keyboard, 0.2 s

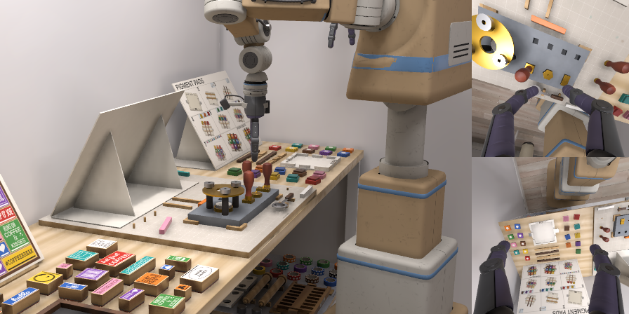R 317 139 2069, 0 100 0, -56 0 -83, 126, tips 0 -74 146, 0 74 147. L 49 391 1680, 0 100 0, 0 0 100, 38, tips 0 28 146, 0 -27 147. Base. Camera 540, 0 23 97, 100 -1 0

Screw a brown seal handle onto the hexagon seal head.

L> d9 f4 w34 q22
